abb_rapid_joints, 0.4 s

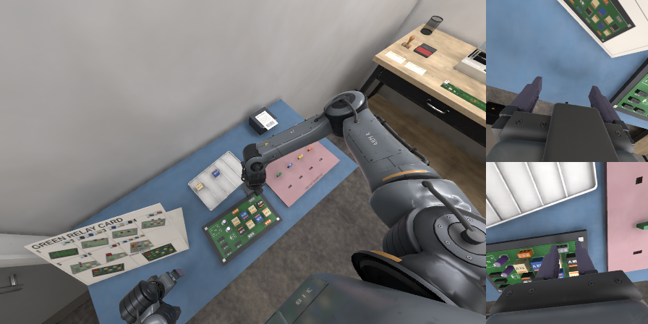R joints 70 42 -111 105 -60 -22 -29, 365 -215 942, -1 0 -100, -2 -100 0, 32. L joints -27 4 -5 124 14 -98 2, 275 250 960, 0 0 -100, 17 -99 0, 94. Torso joints 626. Base. Camera 209 -38 1738, 34 -27 -90, -61 -79 0
T_ROB_R: MoveAbsJ [70.4,42.3,-111.2,105.0,-59.8,-22.0,-29.4], vmax, fine, tool0;
T_ROB_R: g_MoveTo 32.4;
T_ROB_L: MoveAbsJ [-26.8,4.5,-4.6,124.5,14.3,-97.6,1.6], vmax, fine, tool0;
T_ROB_L: g_MoveTo 94.0;
Set_torso [626.3];
Set_base [0.0,0.0,0.0];

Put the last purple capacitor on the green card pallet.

T_ROB_R: MoveAbsJ [73.8,54.1,-114.1,96.7,-54.2,-13.1,-49.4], vmax, fine, tool0;
T_ROB_L: MoveAbsJ [-26.7,4.6,-4.7,124.4,14.3,-97.6,1.7], vmax, fine, tool0;
Set_base [-0.1,0.1,0.0];
